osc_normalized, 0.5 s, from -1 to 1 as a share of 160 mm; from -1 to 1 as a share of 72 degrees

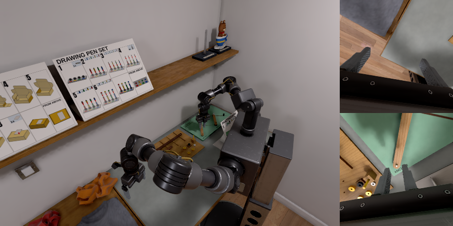R 425 -391 110, 0 0 -100, -62 -78 0, 26. L 447 448 361, 0 0 -100, 0 -100 0, 110. Base. Camera 7 826 1201, 42 -69 -59, -87 -49 -4

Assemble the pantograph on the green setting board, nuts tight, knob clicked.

[0.007, 0.553, -0.020, 0.003, 0.000, 0.264, 0.53, 0.000, 0.000, 0.000, 0.000, 0.000, 0.000, -1.00, 0.000, 0.000, 0.000]
